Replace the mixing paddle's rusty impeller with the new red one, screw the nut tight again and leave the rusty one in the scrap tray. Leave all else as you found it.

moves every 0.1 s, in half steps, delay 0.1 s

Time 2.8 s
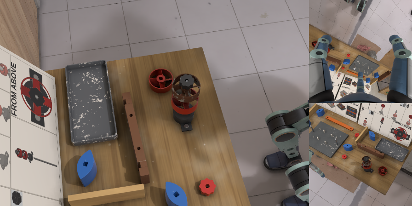C559 R582632336500600500522500403142t500418647i571541647m429541647e636567404

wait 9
R498500502t500501500i499500500m501500500
R485502507500504500500t500512500i490494500m510494500
R467502515500510500500
R453502520500516500500t500510499i491495499m509495499
R448504522500518500500t500506499i491495499m509495499
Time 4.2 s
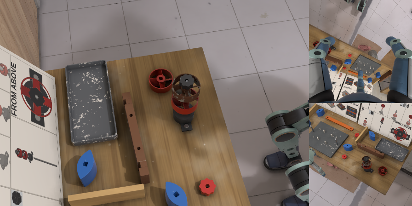C559 R579632337500600500519500402127t500428647i562536647m438536647e635567403

R440506525500520500500t500505500i490495500m510495500
R434508527500522502500t500505500i490494500m510494500
R430510528500524502500t500506500i489494500m511494500
R428512530502526502500t500508500i490494500m510494500
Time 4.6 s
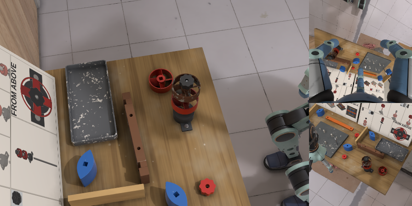C559 R566633342500600500504499400105t500436647i551530647m449530647e632568399

R426512530502528502500t500509500i490494500m510494500
R426512528500530502500t500509500i490494500m510494500
R428514528500530502500t500509500i491495500m509495500
R428518530500530502500t500508500i496497500m504497500
